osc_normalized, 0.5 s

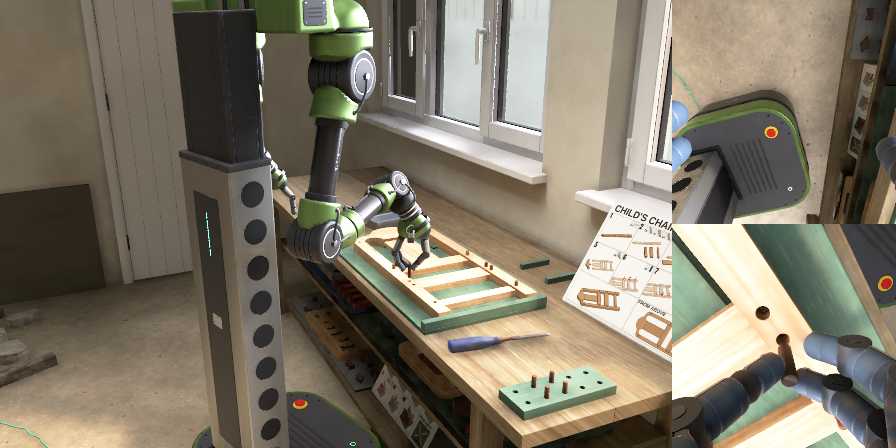R 331 -192 83, -2 10 -100, -69 72 8, 7, tips 0 -8 145, 12 20 147, -12 11 146. L 276 400 114, 0 0 -100, 94 -35 -1, 111, tips 0 65 146, 12 -63 147, -12 -63 147. Base. Camera -853 -1361 774, 59 74 -32, 78 -63 -3

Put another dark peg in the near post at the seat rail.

[-0.002, -0.006, -0.049, -0.007, 0.001, 0.000, 1.00, 0.000, 0.000, 0.000, 0.000, 0.000, 0.000, 0.000, 0.000, 0.000, 0.000, 0.000, 0.000, 0.000, 0.000, 0.000, -0.76, 0.000, 0.000, 0.000, 0.000, 0.000, 0.000, 0.000, 0.000, 0.000, 0.000, 0.000, 0.000]
